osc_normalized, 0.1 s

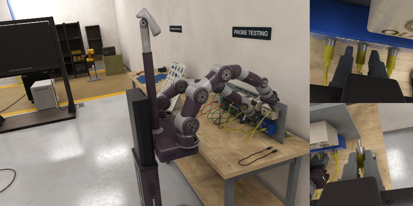R 644 -159 282, 55 1 -84, 1 -100 0, 13. L 672 6 95, 55 0 -84, 0 -100 0, 28. Base. Camera -347 -1167 867, 23 91 -35, 95 -29 -10

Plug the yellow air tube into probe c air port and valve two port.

[0.000, 0.000, 0.000, 0.000, 0.000, 0.000, 1.00, -0.012, 0.001, 0.018, 0.000, 0.000, 0.000, 0.40, 0.000, 0.000, 0.000]
